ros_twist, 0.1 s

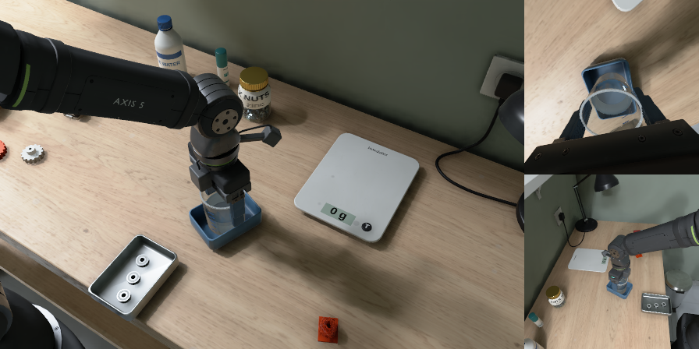R 392 -171 60, 0 0 -100, -38 -93 0, 74. Camera -13 -516 759, 54 35 -77, 53 -85 -2

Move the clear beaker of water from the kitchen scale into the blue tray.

twist: {linear: {x: 0.000, y: 0.000, z: 0.000}, angular: {x: 0.00, y: 0.00, z: 0.00}}
gripper: {position: 0.088}
